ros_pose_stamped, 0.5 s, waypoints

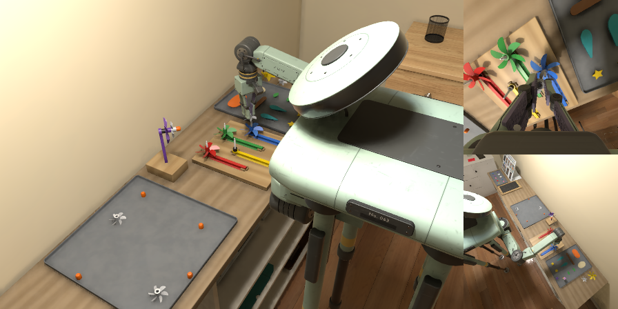R 590 -364 132, 0 1 -100, -50 -87 -1, 13. Base. Camera -98 742 1041, 44 -62 -65, -84 -54 -5
pose: {position: {x: 0.5901, y: -0.3638, z: 0.1320}, orientation: {x: -0.967, y: 0.256, z: 0.002, w: 0.005}}
gripper: {position: 0.0127}
base: {forward: 0.0000, left: 0.0000, turn_left: 0.000}

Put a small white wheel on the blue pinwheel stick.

pose: {position: {x: 0.5895, y: -0.3741, z: 0.1220}, orientation: {x: -0.968, y: 0.252, z: 0.001, w: 0.001}}
gripper: {position: 0.0002}
base: {forward: 0.0003, left: 0.0003, turn_left: 0.000}
